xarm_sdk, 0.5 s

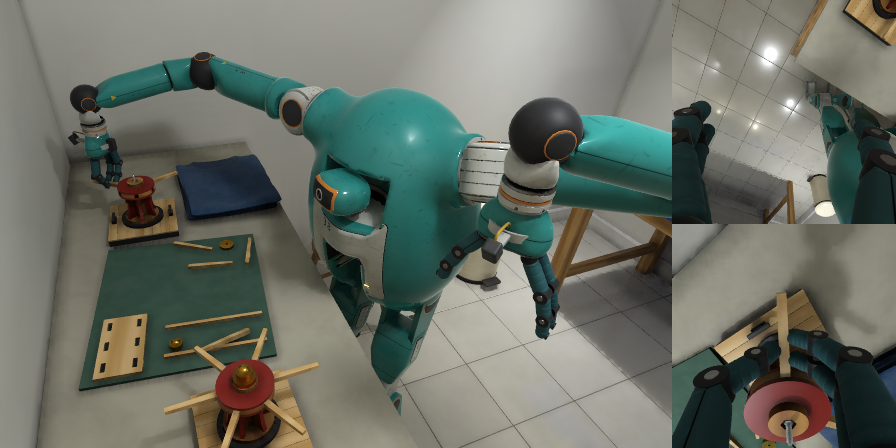R 324 -690 133, -2 -3 -100, -85 -52 3, 4, tips 0 -11 145, 12 10 146, -12 11 146. L 271 368 367, 0 0 -100, 0 -100 0, 126, tips 0 75 145, 12 -74 147, -12 -74 147. Base. Camera 769 502 792, -63 -53 -57, -66 75 4
right.set_servo_cartesian([323.8, -690.4, 132.8, 178.1, -1.0, -58.5])
right.set_gripper_position(29)
right.move_thumb(0.0, -10.9, 145.0)
right.move_index(11.5, 10.4, 146.5)
right.move_middle(-11.5, 10.6, 146.1)
left.set_servo_cartesian([271.0, 367.7, 366.7, 180.0, -0.1, 0.1])
left.set_gripper_position(850)
left.move_thumb(0.0, 75.2, 145.4)
left.move_index(11.5, -74.0, 146.6)
left.move_middle(-11.5, -74.0, 146.6)
base.move(0.0, 0.0, 0.0)

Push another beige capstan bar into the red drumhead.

right.set_servo_cartesian([323.3, -689.6, 133.1, 178.1, -0.9, -58.4])
right.set_gripper_position(72)
right.move_thumb(0.0, -15.0, 145.4)
right.move_index(11.5, 15.0, 146.7)
right.move_middle(-11.5, 14.3, 146.2)
left.set_servo_cartesian([270.8, 368.0, 366.7, 180.0, -0.1, 0.1])
base.move(0.0, 0.2, 0.0)
